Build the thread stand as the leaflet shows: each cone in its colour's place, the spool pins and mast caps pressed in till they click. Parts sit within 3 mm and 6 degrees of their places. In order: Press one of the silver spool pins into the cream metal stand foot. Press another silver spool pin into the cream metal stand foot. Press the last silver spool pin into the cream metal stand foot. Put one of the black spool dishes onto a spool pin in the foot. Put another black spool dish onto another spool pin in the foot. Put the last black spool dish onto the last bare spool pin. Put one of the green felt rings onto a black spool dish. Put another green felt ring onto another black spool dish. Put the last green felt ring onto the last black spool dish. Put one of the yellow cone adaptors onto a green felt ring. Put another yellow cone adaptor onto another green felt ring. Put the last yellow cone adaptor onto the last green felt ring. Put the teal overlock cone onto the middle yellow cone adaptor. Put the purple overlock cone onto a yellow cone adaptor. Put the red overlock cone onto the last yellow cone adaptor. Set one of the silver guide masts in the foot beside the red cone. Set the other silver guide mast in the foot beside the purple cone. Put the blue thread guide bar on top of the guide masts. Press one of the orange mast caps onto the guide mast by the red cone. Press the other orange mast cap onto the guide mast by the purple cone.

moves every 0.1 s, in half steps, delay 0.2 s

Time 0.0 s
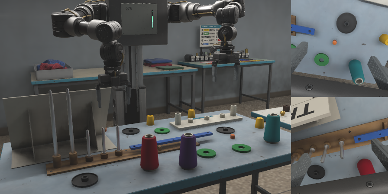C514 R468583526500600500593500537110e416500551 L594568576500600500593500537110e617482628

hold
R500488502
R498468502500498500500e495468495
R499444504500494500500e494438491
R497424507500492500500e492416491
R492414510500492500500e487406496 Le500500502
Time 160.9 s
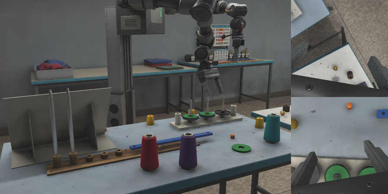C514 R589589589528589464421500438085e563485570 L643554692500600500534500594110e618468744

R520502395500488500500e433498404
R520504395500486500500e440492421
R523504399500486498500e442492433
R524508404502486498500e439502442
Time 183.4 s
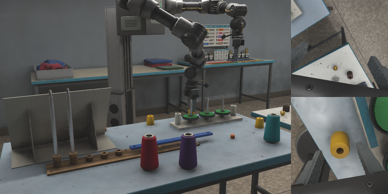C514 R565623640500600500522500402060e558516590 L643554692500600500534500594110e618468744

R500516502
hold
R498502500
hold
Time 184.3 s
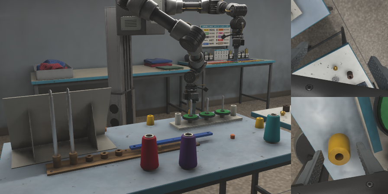C514 R565627639500600500522500402060e557519592 L643554692500600500534500594110e618468744

R500500500500500500493
R500500500500500500493
R500500500500500500493
R500500500500500500493
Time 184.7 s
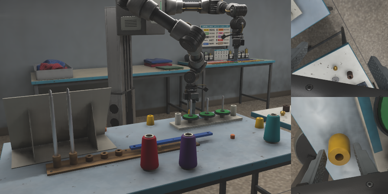C514 R565627639500600500522500402046e557519592 L643554692500600500534500594110e618468744

R500498500500500500493
R500498500500500500493
R500500500
hold
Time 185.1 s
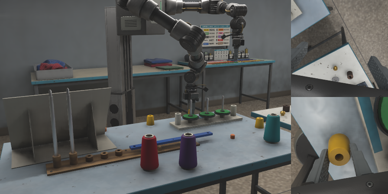C514 R565627639500600500522500402037e557519592 L643554692500600500534500594110e618468744

R498500500500500500493
R500500500500500500504
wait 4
R498480502
R498460502
R500452502
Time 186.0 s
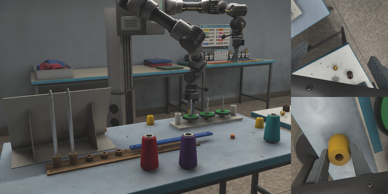C514 R565625640500600500522500402037e558518591 L643554692500600500534500594110e618468744

R500454500
R500460500500506500500e513472492
R498464500500514500500
R500456498500522502500
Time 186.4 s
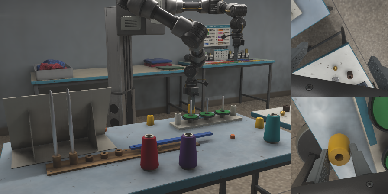C514 R565616640500600500522500402037e560512589 L643554692500600500534500594110e618468744

R500444498500530502500
R500440500500534500500
R500440500500532500500
R500442500500532500500
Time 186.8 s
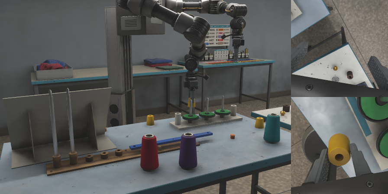C514 R565606640500600500503500400037e562507585 L643554692500600500534500594110e618468744

R502442498500532500500e518454497
R503442495500532502500e522440500
R507444493500534502500e518444497
R510454488498534500500e513452492
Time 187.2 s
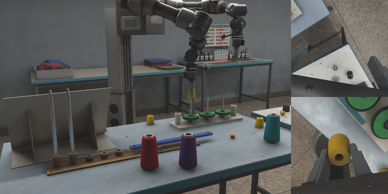C514 R565591639500600501476501403037e565497584 L643554692500600500534500594110e618468744

R515466481500532500500e508456490
R522478472500532502500e503466479
R526488465500532502500e493482469
R533494458500534500500e488490464
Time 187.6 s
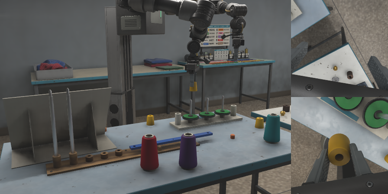C514 R568584636500600500455500411037e567488581 L643554692500600500534500594110e618468744

R539498453500534500500
R538502451500532500500
R538502451500532498500
R535506455500530498500
